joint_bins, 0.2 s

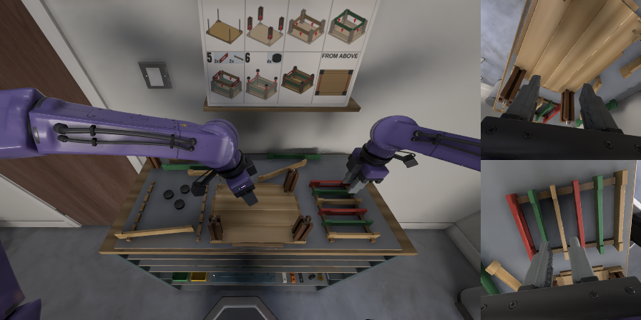R joints 158 60 18 112 -40 -88 -34, 451 -360 132, 0 0 -100, -100 2 0, 26. L joints 138 24 61 117 -37 -58 20, 399 -24 183, 11 -31 -94, 94 34 0, 57. Torso joints 755. Base. Camera 130 -1 591, 69 -1 -72, -1 -100 0

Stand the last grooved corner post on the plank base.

128 128 128 128 128 128 128 72 136 147 114 132 127 121 134 153 128 128 128 128
